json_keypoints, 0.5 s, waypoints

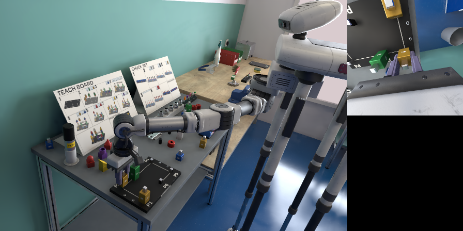R 648 574 944, 0 0 -100, 15 99 0, 28. Base. Camera 304 1162 1579, 26 -85 -47, -93 -35 12
{"arm": {"points": [647.9, 574.5, 1064.2, 644.2, 550.6, 944.3, 651.5, 597.6, 944.1]}, "base": [0.0, 0.0, 0.000]}

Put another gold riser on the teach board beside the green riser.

{"arm": {"points": [647.7, 574.7, 1043.0, 646.2, 564.3, 923.0, 649.3, 584.2, 923.0]}, "base": [0.1, 0.2, 0.000]}
